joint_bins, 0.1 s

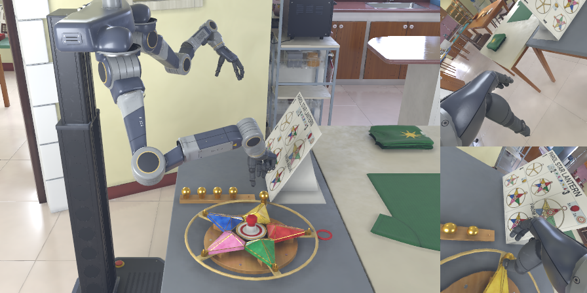R joints 58 45 -74 86 70 -72 -48, 494 -188 903, 1 0 -100, 46 89 0, 49, tips 15 14 125, 23 79 126, 6 79 125, -10 41 62, -22 40 56. L joints 63 62 1 43 37 -102 -80, 420 631 999, -1 0 -100, -90 43 0, 96, tips 15 12 123, 21 -106 124, 4 -106 125, -13 -107 122, -28 -104 102. Torso joints 650. Base. Camera 352 -1539 1650, 1 90 -43, 100 -1 1

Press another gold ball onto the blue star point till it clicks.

124 131 125 128 138 119 110 132 128 128 128 128 128 128 128 128 128 128 128 129 128 128 128 128 128 128 128 128 128 128 255 128 128 128 128 128 128 128 128 128 128 128 128 128 128 128 127 128 128 128
